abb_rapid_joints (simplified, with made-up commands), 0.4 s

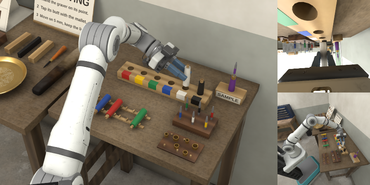R joints 24 52 75 -62 90 -50, 524 -422 93, -62 -69 -38, 75 -66 -1, 20. Torso joints 380. Base. Camera -566 -135 1039, 73 -8 -68, -12 -99 -1
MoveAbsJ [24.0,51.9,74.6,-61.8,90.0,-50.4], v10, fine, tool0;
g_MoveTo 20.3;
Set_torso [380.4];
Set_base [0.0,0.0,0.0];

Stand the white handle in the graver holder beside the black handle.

MoveAbsJ [24.1,54.1,74.8,-61.8,89.0,-48.8], v80, fine, tool0;
g_MoveTo 12.2;
